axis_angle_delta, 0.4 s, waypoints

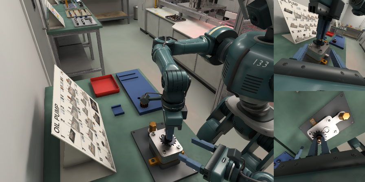R 469 76 147, 0 1 -100, -39 -92 -1, 12. L 433 144 127, 45 -88 -13, -89 -45 0, 75. Base. Camera 725 446 631, -29 -76 -57, -93 37 -2

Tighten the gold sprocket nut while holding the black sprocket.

right position: 0.1 -0.1 -0.1; rotation: 0.00 0.01 -1.00 54.8; gripper: 0.6
left position: 2.8 -5.3 -0.8; rotation: 0.19 0.07 0.98 0.3
base: 0.0 0.0 0.0
